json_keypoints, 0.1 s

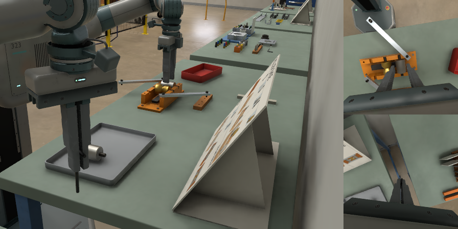R 693 -419 156, 0 0 -100, -39 -92 0, 4. L 474 341 73, 0 0 -100, -9 100 0, 42. Base. Camera 1052 -806 467, -40 83 -39, 89 45 5
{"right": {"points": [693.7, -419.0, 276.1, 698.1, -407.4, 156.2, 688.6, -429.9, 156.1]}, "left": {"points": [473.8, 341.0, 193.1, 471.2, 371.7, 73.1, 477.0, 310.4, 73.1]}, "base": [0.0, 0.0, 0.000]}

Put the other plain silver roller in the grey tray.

{"right": {"points": [693.9, -419.0, 276.1, 697.4, -409.4, 156.1, 689.6, -427.8, 156.1]}, "left": {"points": [473.9, 340.6, 173.3, 471.4, 371.2, 53.3, 477.1, 309.9, 53.4]}, "base": [0.0, 0.0, -0.001]}
